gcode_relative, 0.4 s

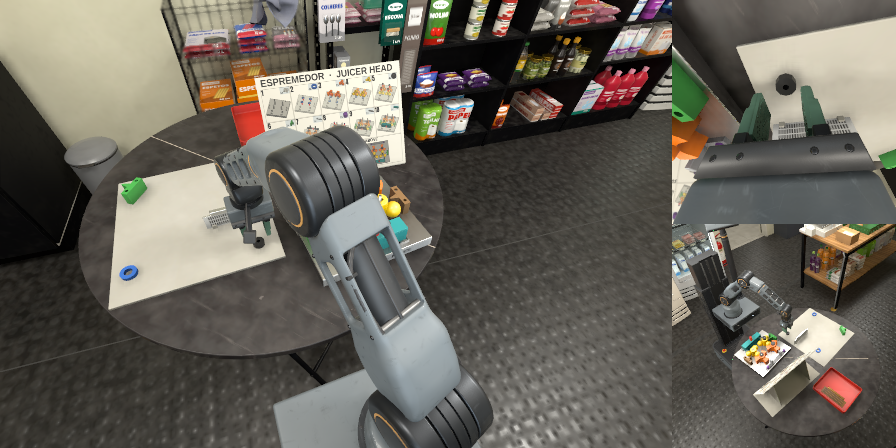R 550 147 72, 0 0 -100, -4 100 0, 40. Base. Head -20 49. Camera 14 140 665, 62 -23 -75, -34 -94 0

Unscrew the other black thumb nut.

G91 G1 X-6.9 Y-21.2 Z68.5 A0.1 B-0.2 C-27.1 S40.1
